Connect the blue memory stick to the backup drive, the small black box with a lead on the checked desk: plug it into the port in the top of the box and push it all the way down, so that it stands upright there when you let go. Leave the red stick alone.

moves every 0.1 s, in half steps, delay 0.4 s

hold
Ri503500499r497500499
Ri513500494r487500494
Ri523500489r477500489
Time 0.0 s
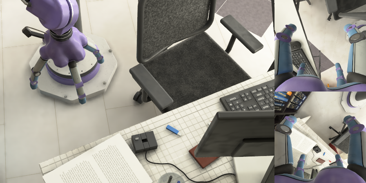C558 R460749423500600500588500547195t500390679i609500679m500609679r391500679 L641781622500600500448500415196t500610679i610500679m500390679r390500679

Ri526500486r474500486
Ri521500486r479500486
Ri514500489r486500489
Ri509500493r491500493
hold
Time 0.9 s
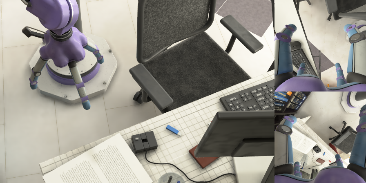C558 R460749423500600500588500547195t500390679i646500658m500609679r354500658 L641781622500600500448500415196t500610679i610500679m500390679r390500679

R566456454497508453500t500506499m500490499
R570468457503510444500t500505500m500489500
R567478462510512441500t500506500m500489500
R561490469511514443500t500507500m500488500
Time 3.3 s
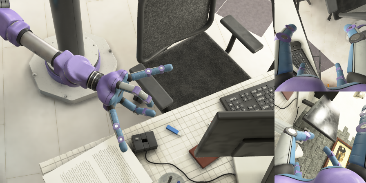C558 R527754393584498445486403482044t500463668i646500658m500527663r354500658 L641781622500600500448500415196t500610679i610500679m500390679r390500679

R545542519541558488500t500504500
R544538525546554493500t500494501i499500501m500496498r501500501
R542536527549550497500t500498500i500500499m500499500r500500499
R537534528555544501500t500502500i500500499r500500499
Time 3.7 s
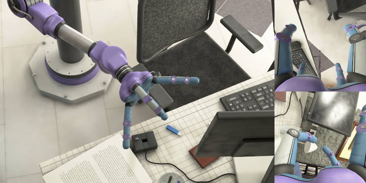C558 R537763392554503416461413471031t500474663i646500658m500524663r354500658 L641781622500600500448500415196t500610679i610500679m500390679r390500679

R531532527558538503500i501500499m500502501r499500499
R524534525562530506500
R521538527564524504500
R517544528565516499500
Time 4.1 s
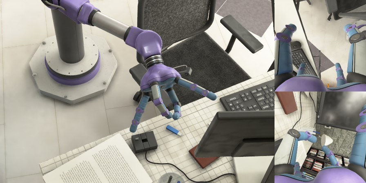C558 R544772397523533408446426460030t500473663i645500658m500522662r355500658 L641781622500600500448500415196t500610679i610500679m500390679r390500679

R513554529567508491500
R506572524565502480500
R503586515563500472500
R495586503551502467500
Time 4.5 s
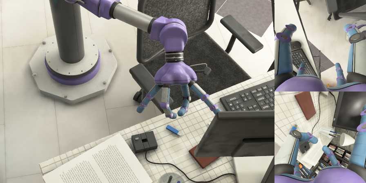C558 R549781404508570429438447442028t500476663i646500657m500524663r354500657 L641781622500600500448500415196t500610679i610500679m500390679r390500679

R491572494537504468500
R491558494521502478500
R493544493
R497530495
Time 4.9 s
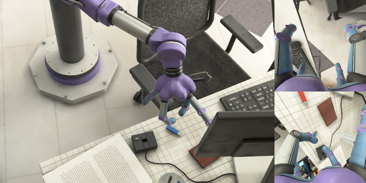C558 R551798409522590462432487428028t500476663i646500657m500524663r354500657 L641781622500600500448500415196t500610679i610500679m500390679r390500679

R498516498
hold
R498502500
hold
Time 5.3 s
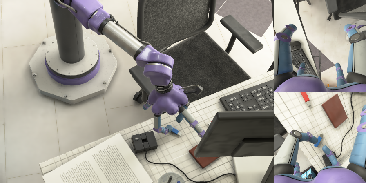C558 R550808408530591470430500428028t500476663i646500657m500524663r354500657 L641781622500600500448500415196t500610679i610500679m500390679r390500679

hold
R500506498
R500514498
R500522498
R498526498
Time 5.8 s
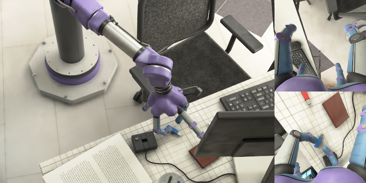C558 R550809408530591470430500428028t500476663i646500657m500524663r354500657 L641781622500600500448500415196t500610679i610500679m500390679r390500679

R498524498
R500520500
R502510500
R500508500
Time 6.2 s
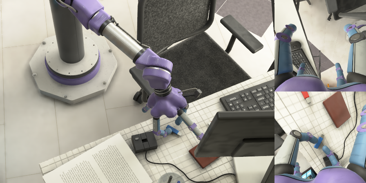C558 R550812408530591470430500428028t500476663i646500657m500524663r354500657 L641781622500600500448500415196t500610679i610500679m500390679r390500679

hold
hold
Rt500505500m500495500
hold
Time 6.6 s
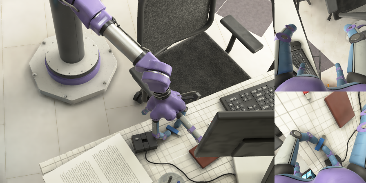C558 R550816408530591470430500428028t500476663i646500657m500524663r354500657 L641781622500600500448500415196t500610679i610500679m500390679r390500679

R500502502
Rt500504501m500496501
Rt500504501m500496501
Rt500504500m500495500
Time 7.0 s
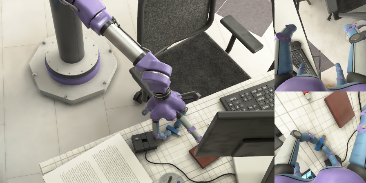C558 R550816408530590470430500428020t500480662i646500657m500520662r354500657 L641781622500600500448500415196t500610679i610500679m500390679r390500679

R498502500t500500499m500499500
Rt500502498i497500503m499497497r503500503
Ri493500506m499497497r507500506
Ri493500506m499496497r507500506
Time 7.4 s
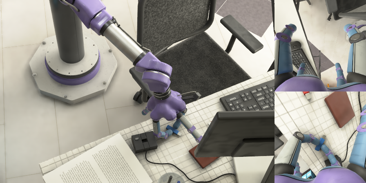C558 R550816408530590470430500428012t500484663i646500657m500517663r354500657 L641781622500600500448500415196t500610679i610500679m500390679r390500679

Ri493500506m500498499r507500506
Ri493500505r507500505
Ri496500503r504500503
Ri499500501m501498499r501500501
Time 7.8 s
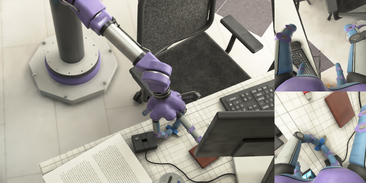C558 R550816408530591470430500428012t500484662i641500662m500516662r359500662 L641781622500600500448500415196t500610679i610500679m500390679r390500679

R500496500i498500501r502500501
R500490500i499500501r501500501
R502480500i500500499r500500499
R502472500i499500500r501500500
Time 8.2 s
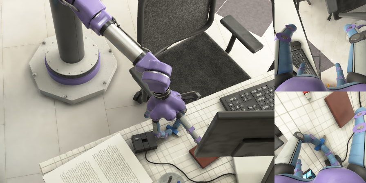C558 R550816408530591470430500428012t500484662i636500666m500516662r364500666 L641781622500600500448500415196t500610679i610500679m500390679r390500679

R502462500i500500499r500500499
R498456500500498502500i497500502m500498499r503500502
R492448498496484507500
R502512500500500500500t500503501i512500491m499497501r488500491
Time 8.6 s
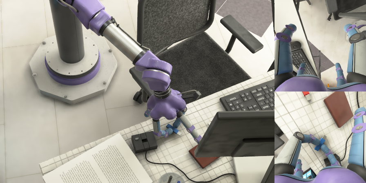C558 R550812408530590470430500428010t500485662i634500667m500515662r366500667 L641781622500600500448500415196t500610679i610500679m500390679r390500679

hold
Rt500503501m500497501
Rt500504501m500496501
R498502502t500504500m500496500
